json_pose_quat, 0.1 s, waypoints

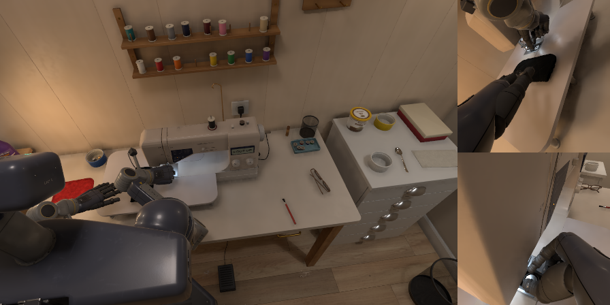R 512 -113 839, 54 5 -84, 10 -99 1, 2, tips 15 34 125, 16 59 126, 6 44 75, -10 40 66, -21 39 60. L 363 124 842, 15 -7 -99, -70 70 -15, 29, tips 56 -104 74, 27 -144 97, 4 -153 101, -18 -145 98, -40 -123 85. Base. Camera -173 -343 1749, 64 -5 -77, -12 -99 -4
{"right": {"position": [0.512, -0.113, 0.839], "rotation": [0.010, -0.958, -0.050, -0.282], "gripper": 0.002, "thumb": [0.015, 0.034, 0.125], "index": [0.016, 0.059, 0.126], "middle": [0.006, 0.044, 0.075], "ring": [-0.010, 0.040, 0.066], "little": [-0.021, 0.039, 0.060]}, "left": {"position": [0.363, 0.124, 0.842], "rotation": [0.054, -0.385, 0.919, -0.061], "gripper": 0.029, "thumb": [0.056, -0.104, 0.074], "index": [0.027, -0.144, 0.097], "middle": [0.004, -0.153, 0.101], "ring": [-0.018, -0.145, 0.098], "little": [-0.040, -0.123, 0.085]}, "base": [0.000, 0.000, 0.000]}

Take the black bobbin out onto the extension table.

{"right": {"position": [0.512, -0.114, 0.836], "rotation": [0.011, -0.959, -0.050, -0.280], "middle": [0.006, 0.044, 0.074]}, "left": {"position": [0.364, 0.124, 0.842], "rotation": [0.054, -0.389, 0.918, -0.059], "thumb": [0.056, -0.104, 0.075], "index": [0.027, -0.143, 0.098], "little": [-0.040, -0.122, 0.086]}, "base": [0.000, 0.000, -0.001]}
